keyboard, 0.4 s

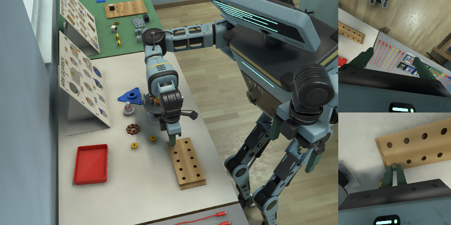R -24 1027 923, 0 100 0, 23 0 -97, 12. L 280 673 560, 0 100 0, 49 0 -87, 110. Base. Camera 1894, -2 69 73, 100 4 0

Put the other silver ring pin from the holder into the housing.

R> r7 x12
